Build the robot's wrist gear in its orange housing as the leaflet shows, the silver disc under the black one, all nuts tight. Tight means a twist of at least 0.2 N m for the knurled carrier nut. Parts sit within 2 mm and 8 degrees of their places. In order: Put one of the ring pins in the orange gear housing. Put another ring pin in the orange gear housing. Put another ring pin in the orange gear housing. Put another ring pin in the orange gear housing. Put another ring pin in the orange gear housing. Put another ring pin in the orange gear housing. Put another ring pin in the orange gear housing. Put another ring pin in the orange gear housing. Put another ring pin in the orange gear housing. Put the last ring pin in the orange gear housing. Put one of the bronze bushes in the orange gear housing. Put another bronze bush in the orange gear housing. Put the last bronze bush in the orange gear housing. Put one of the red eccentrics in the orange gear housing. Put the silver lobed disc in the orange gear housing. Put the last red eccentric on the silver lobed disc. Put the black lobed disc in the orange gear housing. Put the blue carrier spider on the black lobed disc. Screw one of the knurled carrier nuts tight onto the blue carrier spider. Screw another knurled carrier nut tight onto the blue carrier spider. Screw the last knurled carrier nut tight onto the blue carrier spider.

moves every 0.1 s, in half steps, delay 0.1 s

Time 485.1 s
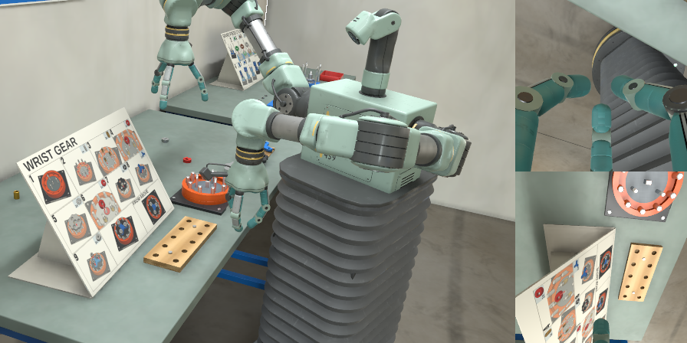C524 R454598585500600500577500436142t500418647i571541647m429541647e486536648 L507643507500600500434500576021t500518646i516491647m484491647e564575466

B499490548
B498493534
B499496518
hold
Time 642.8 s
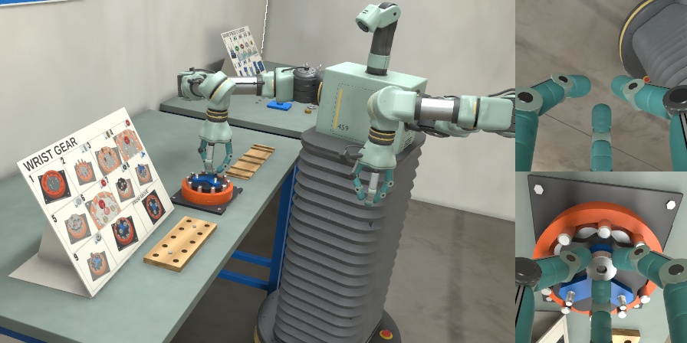C524 R483652600500600500567500426020t500482647i515510646m485509646e459609664 L583636540500600500425500566021t500518646i516491647m484491647e651571526

R501496502500648500500
R502496504500640500500
R502496504500598500500
R502496504500552500500i484488490m514485490
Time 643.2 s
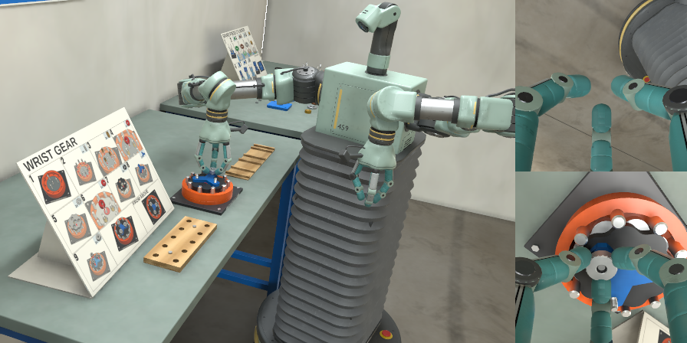C524 R483652600500600500488500401020t500482647i516509646m485509646e460614663 L583636540500600500425500566021t500518646i516491647m484491647e651571526

hold
hold
hold
R502496504500498500500t500513494i488490493m512490493
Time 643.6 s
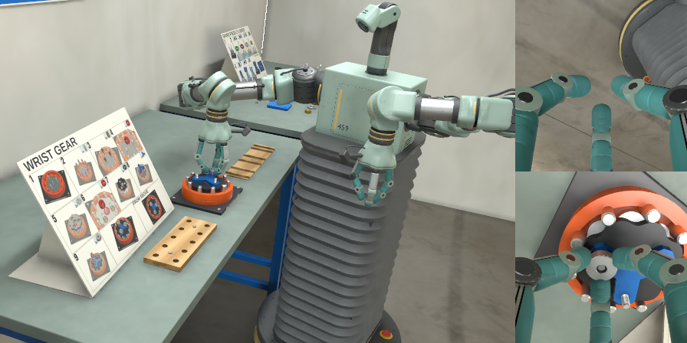C524 R483652600500600500474500403020t500482647i515510646m485508646e460616662 L583636541500600500425500566021t500518646i516491647m484491647e651571526

R502496504500488500500t500504498i496496498m504497498
R502496504500448500500t500499500i501500500m500501500
R502496504500402500500t500498500i502500500m498501500
R503496501500368500500t500497500i503500500m497502500
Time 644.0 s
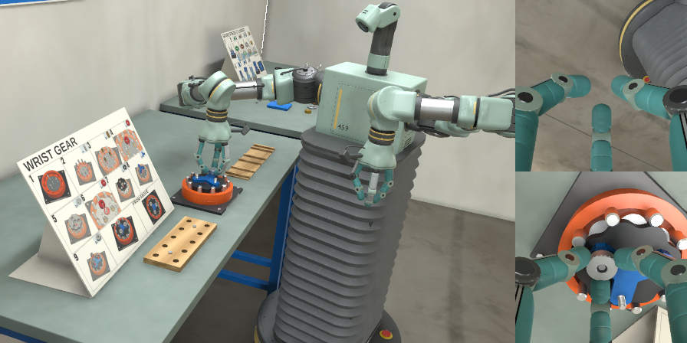C524 R483652600500600500489500401023t500481647i516512647m484509647e460615663 L583636541500600500425500566021t500518646i516491647m484491647e651571526

R503498501500354500500t500496500i503500500m497502500
R503498501500352500500t500496500i504501500m497503500
R503498501500352500500i502501500
R503498501500352500500i501500500
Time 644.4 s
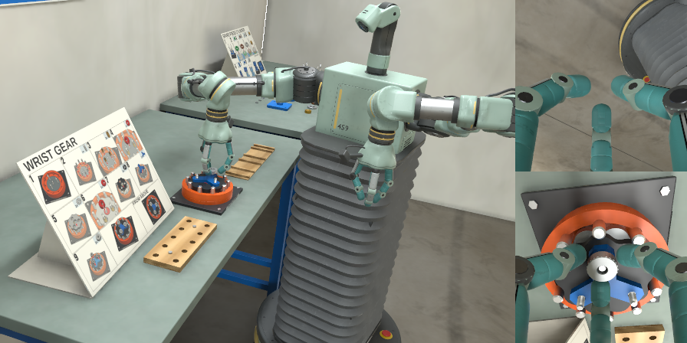C524 R483652600500600500568500427031t500477647i520512647m480511647e459609664 L583636541500600500425500566021t500518646i516491647m484491647e651571526

R503496501500352500500
R503496501500352500500
R501496502500352500500
R501498502500352500500
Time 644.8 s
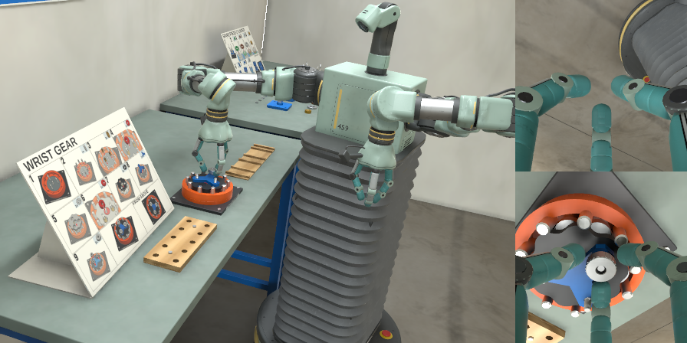C524 R483652600500600500600500506032t500476647i521512647m479512647e459604665 L583636541500600500425500566021t500518646i516491647m484491647e651571526

R501498502500352500500
R503496501499352498500
R503496501499352498500
R503496501500352500500
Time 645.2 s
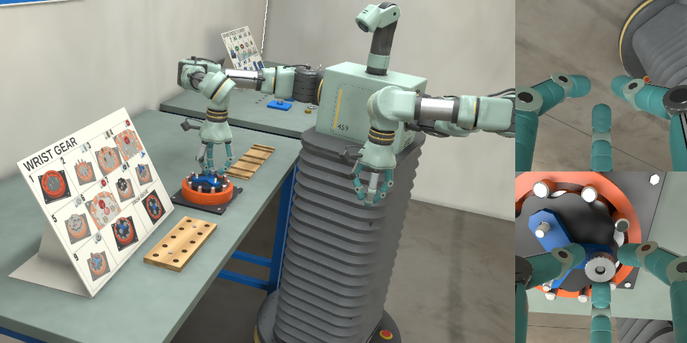C524 R483652600500600501558499581032t500476647i521512647m479512647e459600665 L583636541500600500425500566021t500518646i516491647m484491647e651571526

R503498501498352501500
R503496501498352501500
R502496504500352500500
R501496502500352500500
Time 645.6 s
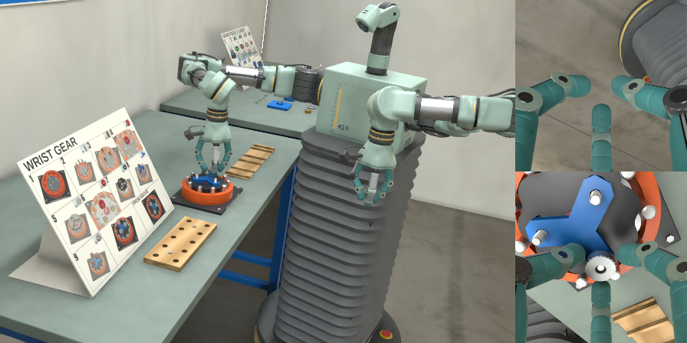C524 R483652600500600500474500597032t500476647i521512647m479512647e459596666 L583636541500600500425500566021t500518646i516491647m484491647e651571526

R501498502500352500500
R503498501500352500500
R503498501500352500500
R503496501500352500500
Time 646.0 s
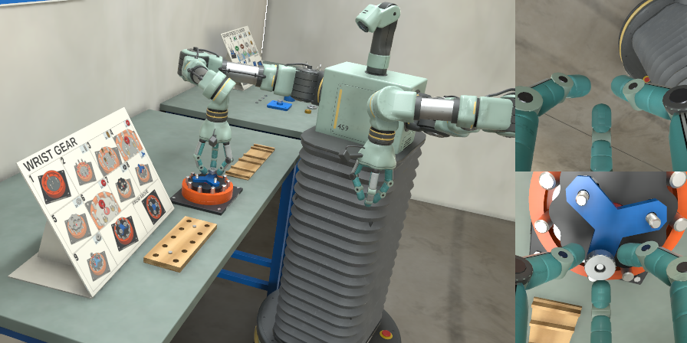C524 R483652600500600500409500541032t500476647i521512647m479512647e459592666 L583636541500600500425500566021t500518646i516491647m484491647e651571526

R503496501500352500500
R503496501500352500500
R503498501500352500500
R501498502500352500500
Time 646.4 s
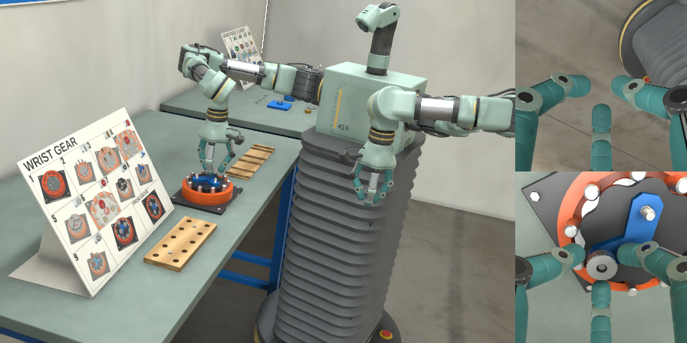C524 R483652600500600500411500455032t500476647i521512647m479512647e459589666 L583636541500600500425500566021t500518646i516491647m484491647e651571526

R501498502500360500500
R501496502500400500500
R503496501500448500500
hold
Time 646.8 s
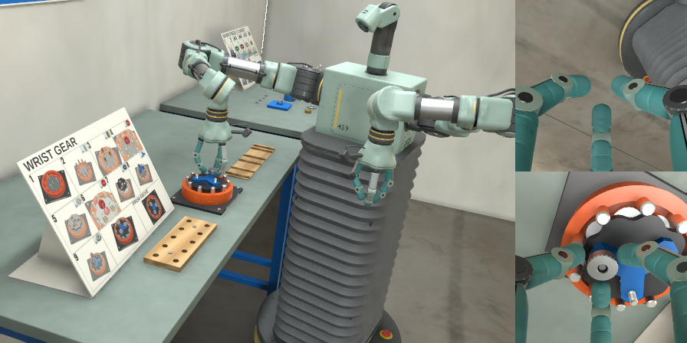C524 R483652600500600500464500407032t500476647i521512647m479512647e460586666 L583636541500600500425500566021t500518646i516491647m484491647e651571526

hold
hold
Rt500505500i496497500m504498500
R503498501500510500500t500506500i495497500m505497500
R503498501500552500500t500506500i495497500
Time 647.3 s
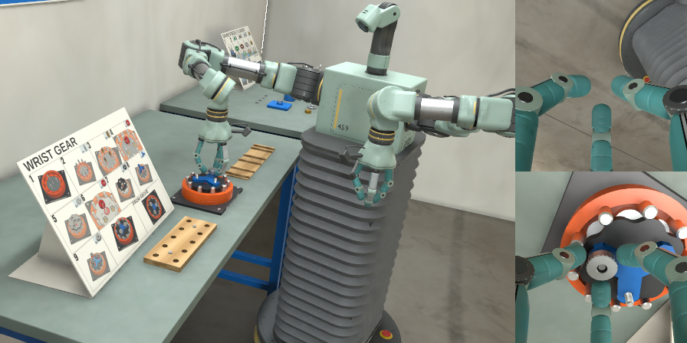C524 R483652600500600500467500406028t500478647i519511647m481511647e460586666 L583636541500600500425500566021t500518646i516491647m484491647e651571526

R501498502500598500500t500506500i495497500m505497500
R501498502500632500500t500504498i496498498m504498498
R501498502500644500500t500509495i488494493m511493494
R501498502500648500500t500514493i481491489m517490490
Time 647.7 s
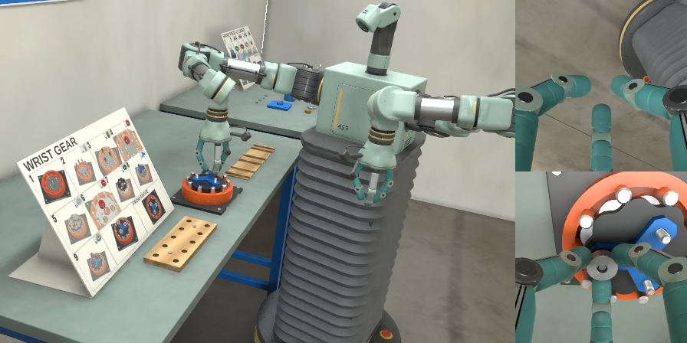C524 R483652600500600500422500438022t500482647i517509647m484510647e460588666 L583636541500600500425500566021t500518646i516491647m484491647e651571526

R501496502500648500500t500516492i479491488m518489489
R501496502500648500500
R501496502500648500500
R501496502500648500500
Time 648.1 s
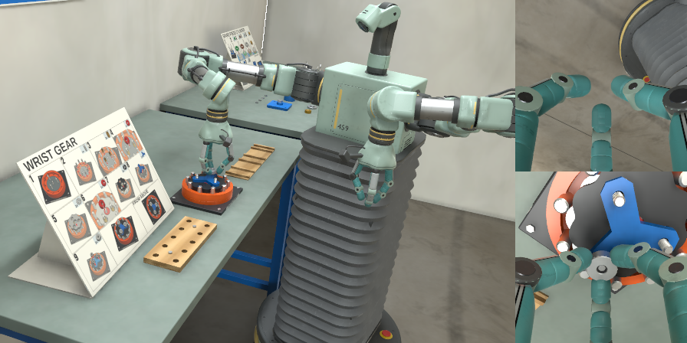C524 R483652600500600500402500520019t500483646i517508646m485509646e459591666 L583636540500600500425500566021t500518646i516491647m484491647e651571526

R501496502501648502500i479492489
R501496502501648502500
R501496502501648502500
R502496504500648500500
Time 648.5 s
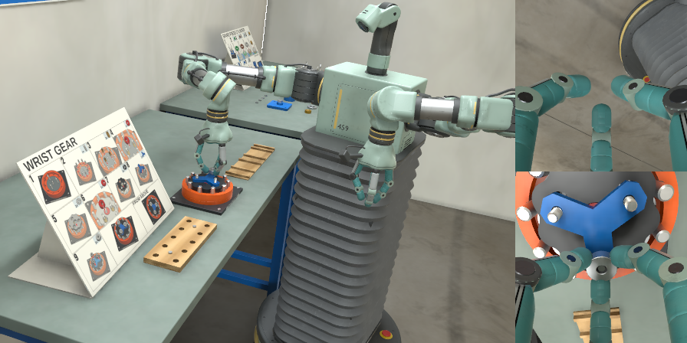C524 R483652600500600500454500589019t500483646i516508646m484508646e459595666 L583636540500600500425500566021t500518646i516491647m484491647e651571526

R500496504500648500500
R500496504500648500500e498514496
R502496504500648500500
R502496504500648500500
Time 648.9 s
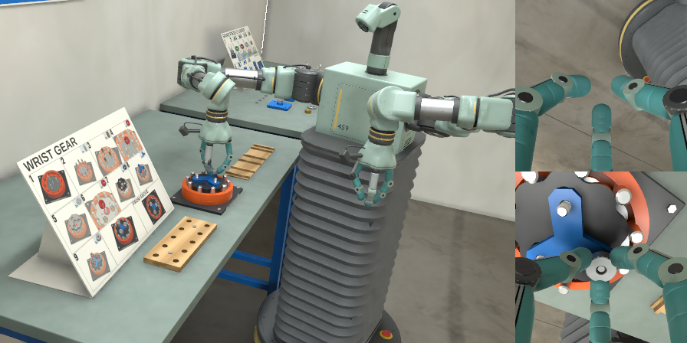C524 R483652600500600500539500592019t500483646i516508646m484508646e459599666 L583636540500600500425500566021t500518646i516491647m484491647e651571526

R502496504501646502500
R502496504500646500500
R504496503500648500500i480492489m520491489
R504496503500648500500
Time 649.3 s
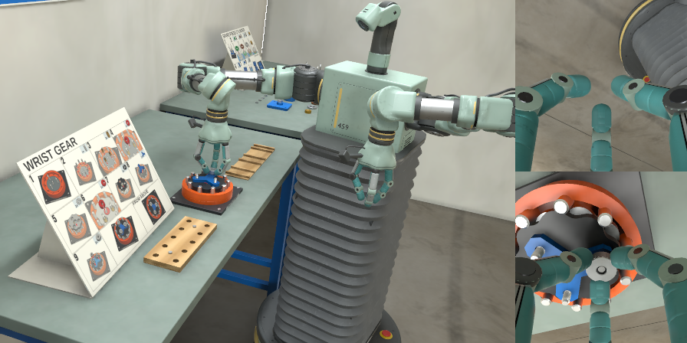C524 R483652600500600500596500529019t500483646i515509646m484508646e459602666 L583636541500600500425500566021t500518646i516491647m484491647e651571525

R504496503502648499500
R504496503502648499500
R504496503500648500500
R503496501500648500500
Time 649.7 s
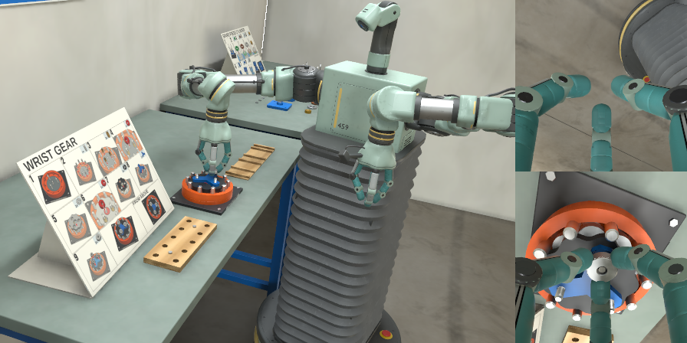C524 R483652600500600500583500444019t500484646i515509646m484509646e459607665 L582636541500600500425500566021t500518646i516491647m484491647e651571525

R503496501500646500500
R503496501500646500500
R503496501500638500500
R503496501500598500500
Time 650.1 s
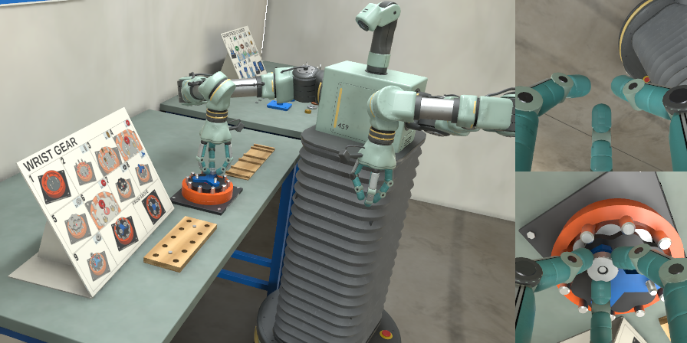C524 R483652600500600500510500400019t500484646i516509646m484509646e460613664 L583636541500600500425500566021t500518646i516491647m484491647e651571525

R501496502500552500500
hold
hold
hold
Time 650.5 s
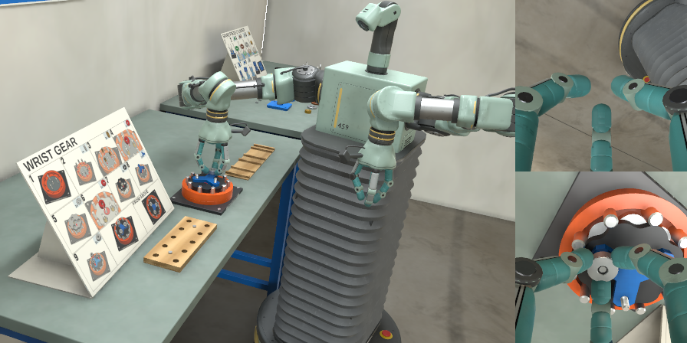C524 R483652600500600500477500403019t500484646i516509646m484509646e460615663 L583636541500600500425500566021t500518646i516491647m484491647e651571525

hold
Rt500513494i479492489m520491489
Rt500507497i489496495m510495495
R500496500500498500500t500501500i499500500m500499500
R502496499500472500500t500499500i501501500m499501500
R503496501500426500500t500497500i502501500m498501500
R503496501501384502500t500497499i503502499m497502499
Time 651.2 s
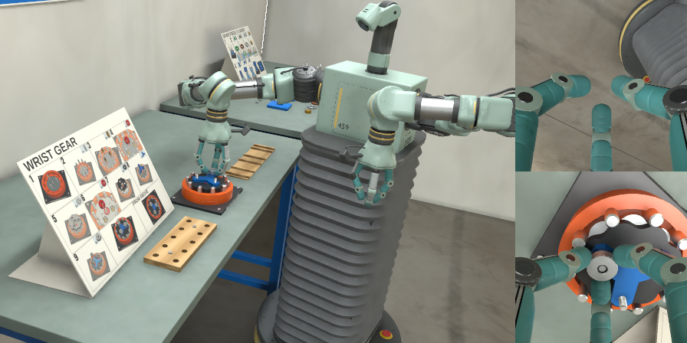C524 R483652600500600500485500401023t500482647i518510647m482510647e460615663 L583636541500600500425500566021t500518646i516491647m484491647e651571525

R501496502500362500500t500495499i504502499m496503499
R503498501500354500500t500496500i503501500m497502500
R503498501500354500500i501501500
R503498501500352500500
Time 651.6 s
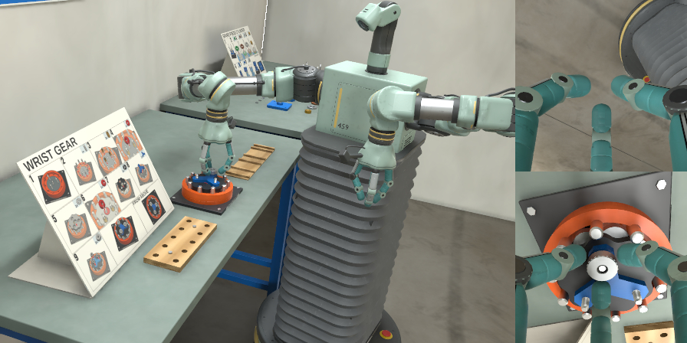C524 R483652600500600500561500421032t500477646i521512646m479512646e460610664 L583636541500600500425500566021t500518646i516491647m484491647e651571525

R501496502500352500500
R501496502500352500500
R503496501500352500500
R503498501500352500500
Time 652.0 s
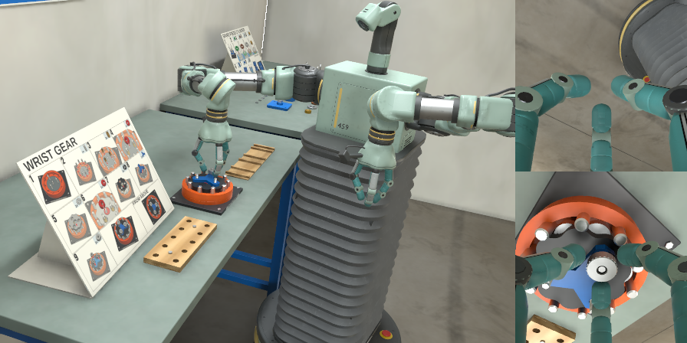C524 R483652600500600500600500497032t500476646i521512646m479512646e459604665 L583636541500600500425500566021t500518646i516491647m484491647e651571525

R503498501500352500500
R501498502500354500500
R504496503500354500500
R504496503500352500500
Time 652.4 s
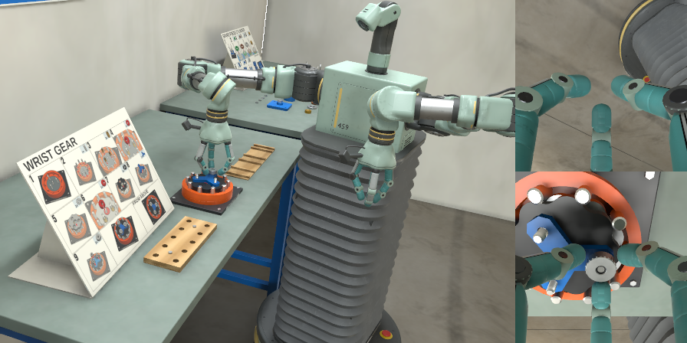C524 R483652600500600500566500575032t500476646i521512646m479512646e459600665 L583636541500600500425500566021t500518646i516491647m484491647e651571525

R503496501500352500500
R501498502499352498500
R501498502500352500500
R501496502500352500500
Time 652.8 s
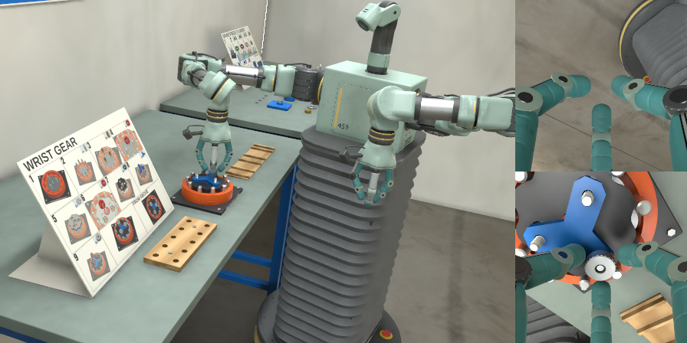C524 R483652600500600500483500599032t500476646i521512646m479512646e459596666 L583636541500600500425500566021t500518646i516491647m484491647e651571525

R503496501500352500500
R503496501500354500500
R503498501500352500500
R503498501500352500500
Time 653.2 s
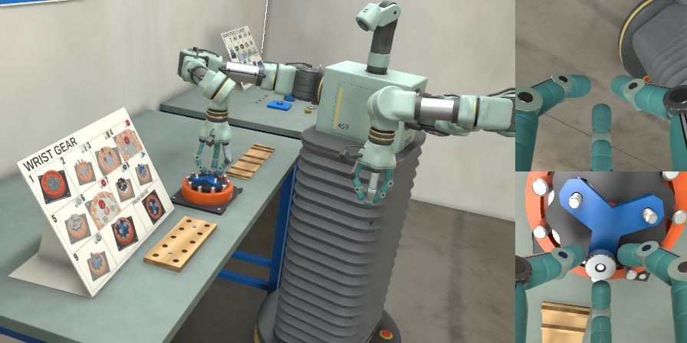C524 R483652600500600500413500550032t500476646i521512646m479512646e459592666 L583636541500600500425500566021t500518646i516491647m484491647e651571525

R503496501500352500500
R503496501500352500500
R501496502500352500500
R501498502500352500500
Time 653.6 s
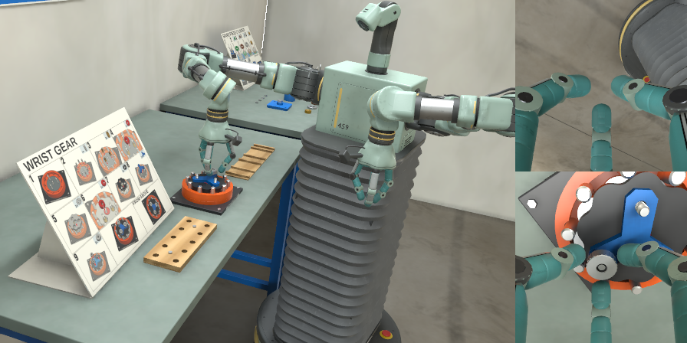C524 R483652600500600500407500464032t500476646i521512646m479512646e459589666 L583636541500600500425500566021t500518646i516491647m484491647e651571525

R501498502500354500500
R503498501500380500500
R503496501500426500500
hold
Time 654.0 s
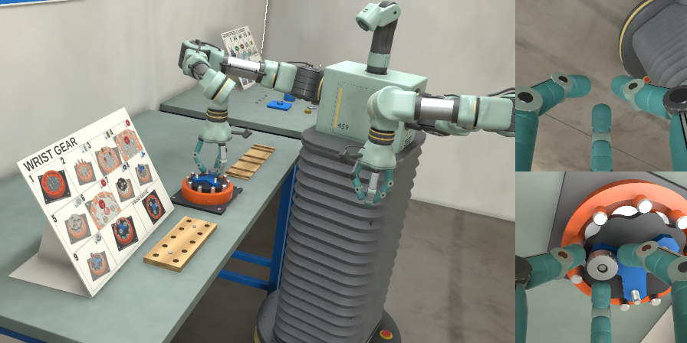C524 R483652600500600500461500408032t500476646i521512646m479512646e460586666 L583636541500600500425500566021t500518646i516491647m484491647e651571525

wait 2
R503498501500500500500
Rt500505500i496498500m504498500
R503498501500502500500
R501498502500528500500t500505500i496497500m504498500
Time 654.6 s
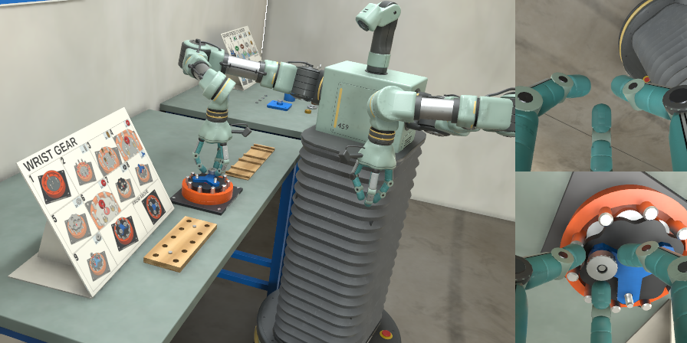C524 R483652600500600500468500405031t500477647i520512646m479512646e460586666 L583636541500600500425500566021t500518646i516491647m484491647e651571525

R501498502500574500500t500505500i496497500m504498500
R501498502500618500500t500501500i500499500m504498500
R503498501500640500500t500499500m504497500
R501498502500646500500t500505498i494497498m504496498
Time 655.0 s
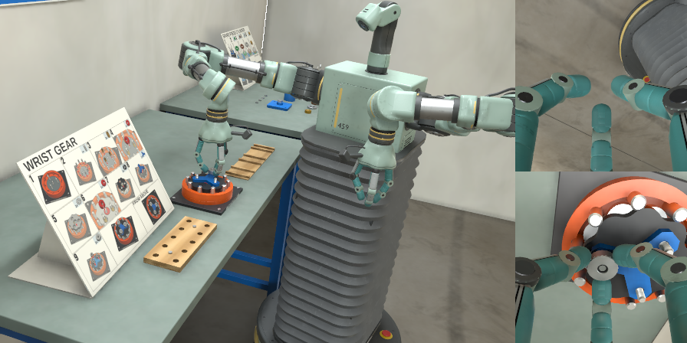C524 R483652600500600500437500422023t500481647i518509647m484511647e460587666 L583636541500600500425500566021t500518646i516491647m484491647e651571525

R503498501500648500500t500512495i486493494m510493494
R503496501500648500500t500517492i480490489m516489489
R503496501500648500500i480489488m516489489
R501496502500648500500t500516492
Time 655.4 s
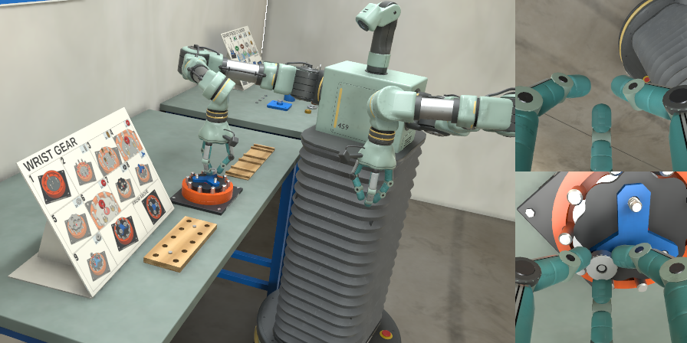C524 R483652600500600500400500498020t500482647i516509647m486509646e459591666 L583636541500600500425500566021t500518646i516491647m484491647e651571525

R501496502501648502500i481489489m516490490
R501496502501648502500
R501496502501648502500
R501496502500648500500
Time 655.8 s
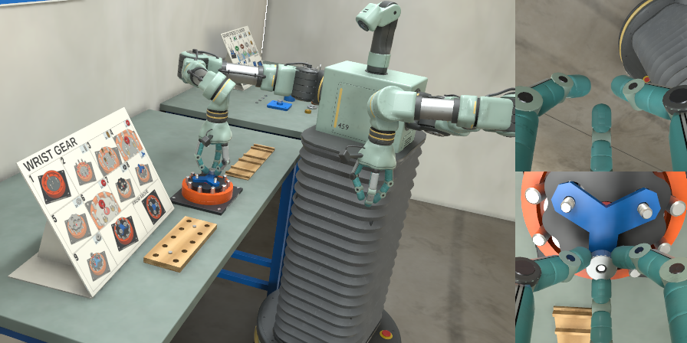C524 R483652600500600500435500576019t500482647i516509646m486509646e459594666 L583636541500600500425500566021t500518646i516491647m484491647e651571525

R501496502500648500500
R501496502500648500500
R501496502501646502500
R501496502501646502500i482488489
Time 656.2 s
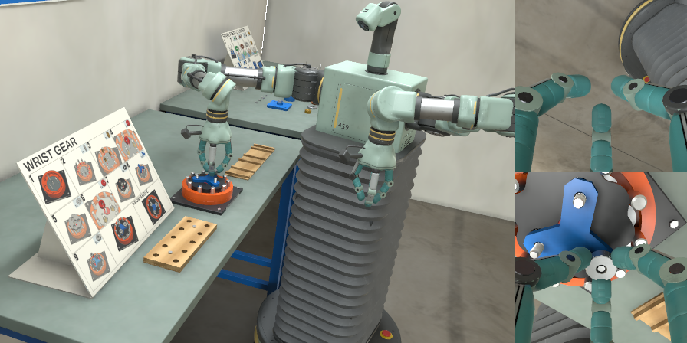C524 R483652600500600500517500598020t500482647i516509646m485509646e459598666 L583636540500600500425500566021t500518646i516491647m484491647e651571525

R499496503500648500500
R500496504500648500500
R502496504500648500500
R502496504500648500500e502520492
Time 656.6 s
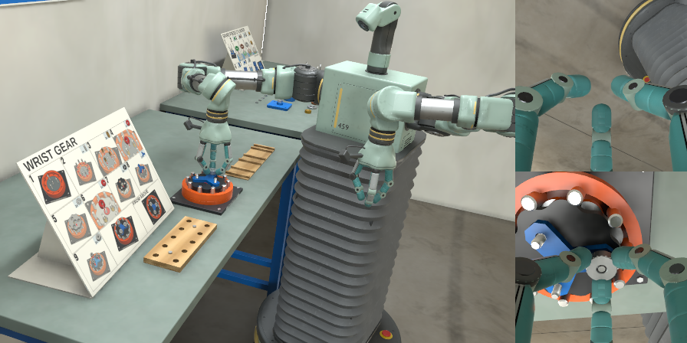C524 R483652600500600500587500549020t500483647i516509646m485509646e459603665 L583636540500600500425500566021t500518646i516491647m484491647e651571525

R502496504500648500500
R502496504500648500500i483487489m516489490
R502496504500646500500
R502496504500646500500
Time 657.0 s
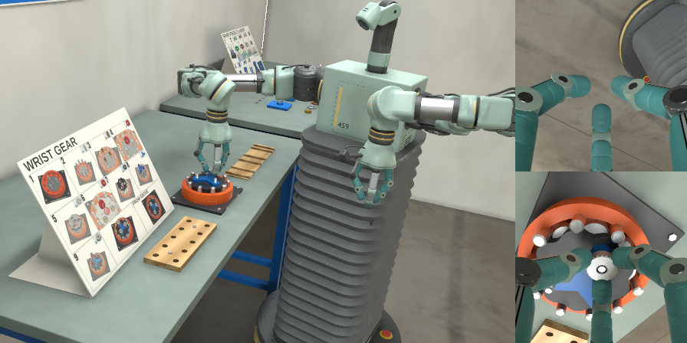C524 R483652600500600500593500464020t500483646i516509646m485509646e459607665 L583636540500600500425500566021t500518646i516491647m484491647e651570525

R502496504500646500500
R504496503500648500500
R504496503500648500500
R504496503500622500500
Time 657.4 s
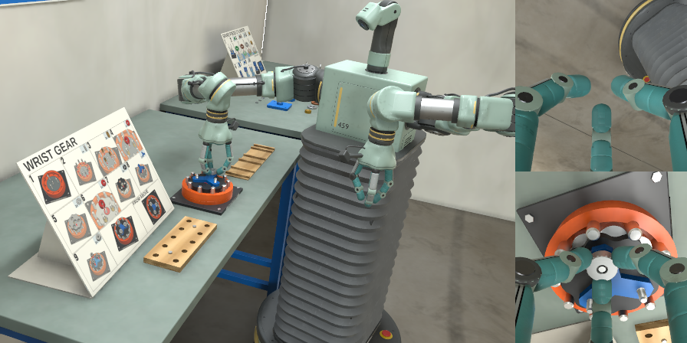C524 R483652600500600500532500405020t500483646i516509646m485509646e460612664 L583636541500600500425500566021t500518646i516491647m484491647e651570525

R503496501500574500500
hold
hold
hold
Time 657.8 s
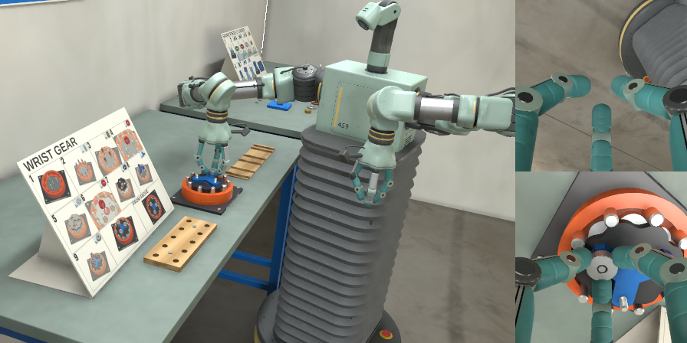C524 R483653600500600500478500402020t500483646i516509646m486509646e461615663 L582636541500600500425500566021t500518646i516491647m484491647e651570525

R503496501500500500500
hold
Rt500508497i491493496m508494496
R503494501500498500500t500501500i499500500m501500500
R504496503500472500500t500499500i501501500m499501500
R504496503500426500500t500498499i502501499m498501499
R503496501500384500500t500497499i503501499m497501499
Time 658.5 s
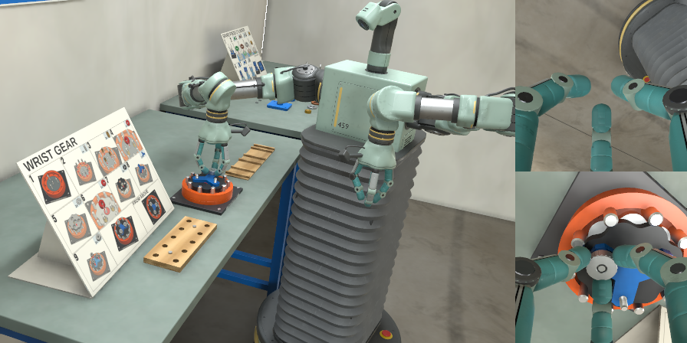C524 R483652600500600500481500402023t500481647i518510647m484510647e461615663 L582636541500600500425500566021t500518646i516491647m484491647e651570525

R501496502500362500500t500496500i503501500m497502500
R501498502500356500500t500497500m498502500
R501498502500354500500t500498500m499501500
R503498501500352500500m499500500
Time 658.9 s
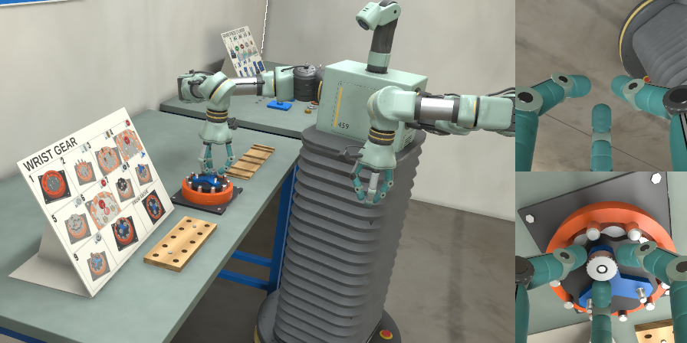C524 R483652600500600500553500415030t500477647i520511646m481512646e460610664 L583636541500600500425500566021t500518646i516491647m484491647e651570525

R503496501500352500500t500499500
R503496501500352500500m499500501
R503496501499352498500
R503496501499352498500
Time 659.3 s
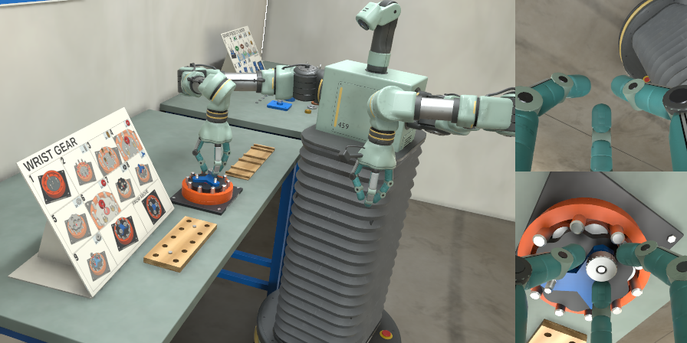C524 R483652600500600500599500487031t500476646i521511647m480512646e459604665 L583636541500600500425500566021t500518646i516491647m484491647e651570525

R501498502500354500500
R501498502498354501500
R503498501500352500500
R503496501500352500500
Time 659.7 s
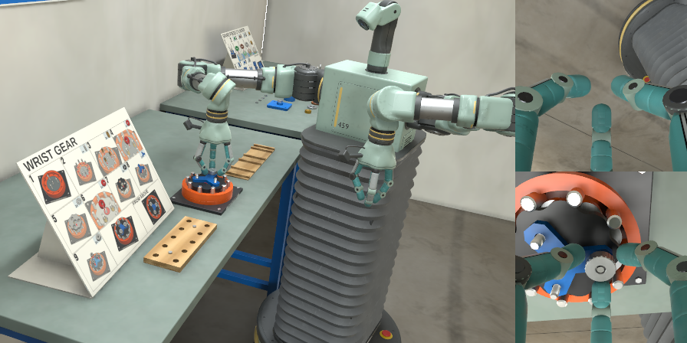C524 R483652600500600500573500568032t500476646i521511647m479512647e459600666 L583636541500600500425500566021t500518646i516491647m484491647e651570525

R503496501500352500500
R501496502500354500500
R501496502500352500500
R502496504500352500500
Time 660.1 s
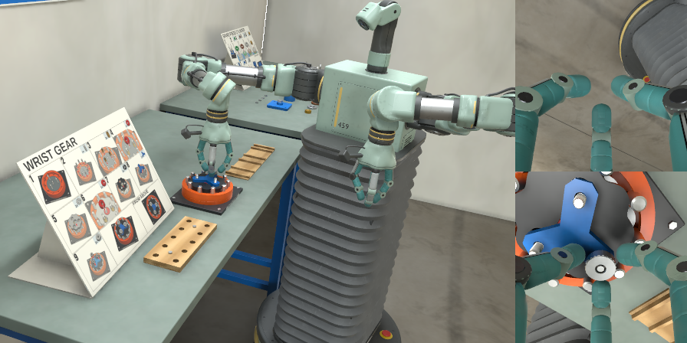C524 R483652600500600500494500600032t500476646i521511647m479512647e459596666 L583636541500600500425500566021t500518646i516491647m484491647e651570525

R503498501500352500500
R503498501500354500500
R503498501500354500500
R503496501499352498500
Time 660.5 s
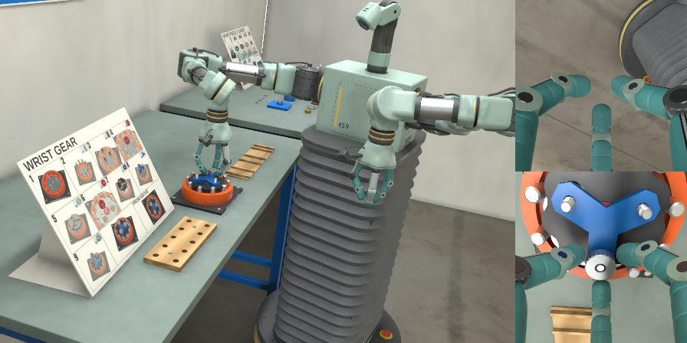C524 R483652600500600500419499559032t500476646i521511647m479512647e459592666 L583636541500600500425500566021t500518646i516491647m484491647e651570525

R503496501499352498500
R501496502500352500500
R501498502500352500500
R503498501500352500500
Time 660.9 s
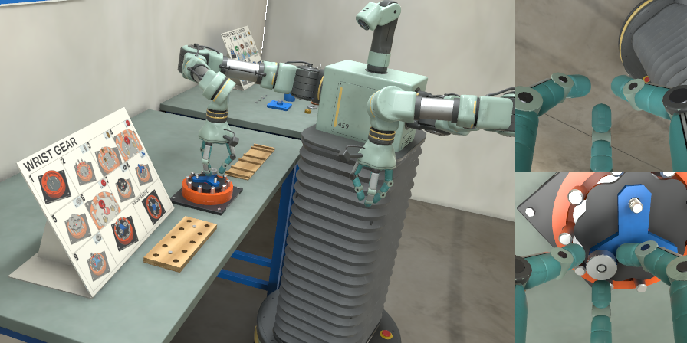C524 R483652600500600500403500475032t500476646i521511647m479512647e459589666 L583636541500600500425500566021t500518646i516491647m484491647e651570525

R503498501500352500500
R503496501500380500500
R501496502500426500500
R503496501
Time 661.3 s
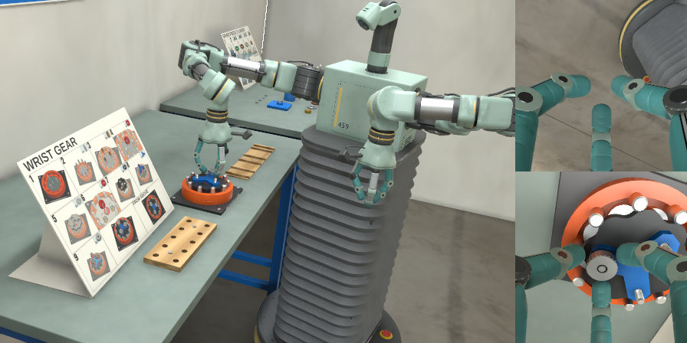C524 R483652600500600500455500410032t500476646i521511647m479512647e460586666 L583636541500600500425500566021t500518646i516491647m484491647e651570525

hold
hold
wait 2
Rt500505500i495498500m505497500
R501498502500508500500
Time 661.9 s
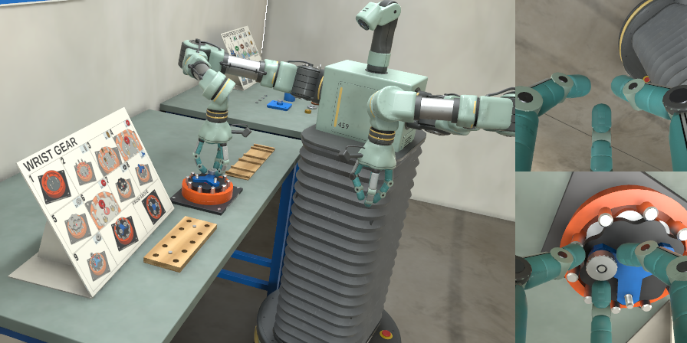C524 R483652600500600500468500405032t500476646i521511647m479512647e460585666 L583636541500600500425500566021t500518646i516491647m484491647e651570525

R501498502500544500500t500505500i495498500m505497500
R501498502500582500500t500505500i495497500m505497500
R503498501500612500500t500504498i494497497m506496497
R503498501500622500500t500512494i482490490m517489489
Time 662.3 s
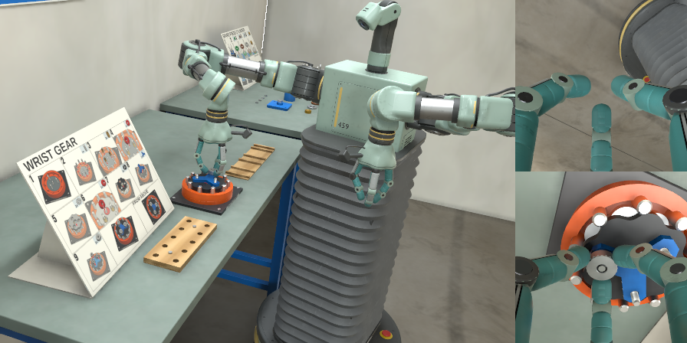C524 R483652600500600500449500414023t500481647i517510647m483510648e460586666 L583636541500600500425500566021t500518646i516491647m484491647e651570525

R501498502501624502500t500520488i472486481m527483480
R501496502501626502500t500522487i470485478m529482478
R503496501499626503500i469486479m528483479
R503496501498626501500i469487479
